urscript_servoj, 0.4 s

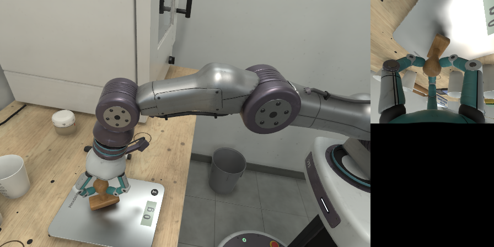R joints -12 71 33 61 -102, 622 121 79, 24 5 -97, -39 92 -5, 26, tips 0 -20 111, 17 10 110, -16 9 110. Torso joints 709. Camera 454 388 509, 3 -78 -63, -99 -13 12
servoj([-0.2098, 1.2469, 0.5727, 1.0701, -1.7732])
rq_move(200)
set_thumb([0.000, -0.020, 0.111])
set_index([0.017, 0.010, 0.110])
set_middle([-0.016, 0.009, 0.110])
set_torso([0.709])

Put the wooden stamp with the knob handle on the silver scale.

servoj([-0.2134, 1.2676, 0.5720, 1.0458, -1.7712])
rq_move(232)
set_thumb([0.000, -0.017, 0.109])
set_index([0.014, 0.007, 0.108])
set_middle([-0.014, 0.006, 0.108])
